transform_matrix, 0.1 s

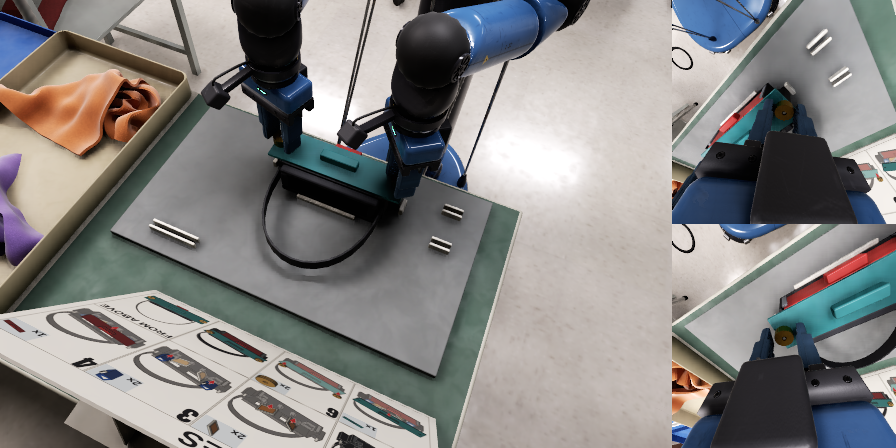R 465 -35 84, 0 0 -100, 14 99 0, 34. L 431 156 85, 1 0 -100, 68 74 1, 32. Base. Camera 825 291 632, -44 -27 -86, -56 83 3
right matrix: -0.990 0.140 0.000 0.465 0.140 0.990 0.002 -0.035 0.000 0.002 -1.000 0.084; gripper: 0.034
left matrix: -0.735 0.678 0.005 0.431 0.678 0.735 0.002 0.156 -0.002 0.005 -1.000 0.085; gripper: 0.032
base: 0.000 0.000 0.000

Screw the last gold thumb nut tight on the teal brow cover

right matrix: -0.990 0.141 0.000 0.465 0.141 0.990 0.002 -0.035 0.000 0.002 -1.000 0.084; gripper: 0.014
left matrix: -0.734 0.679 0.005 0.431 0.679 0.734 0.002 0.156 -0.002 0.005 -1.000 0.086; gripper: 0.015
